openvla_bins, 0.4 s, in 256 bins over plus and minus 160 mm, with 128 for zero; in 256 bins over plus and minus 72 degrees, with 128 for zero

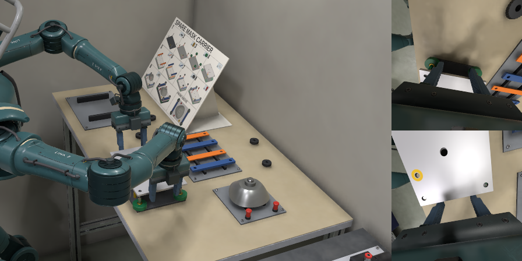R -86 174 1572, -12 76 64, 90 -19 40, 61. L -195 54 1762, 1 92 39, 89 -18 41, 62. Base. Camera 1002, 6 -86 -50

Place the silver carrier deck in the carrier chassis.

127 133 131 128 128 128 140 127 133 131 128 128 128 140 128 128 128
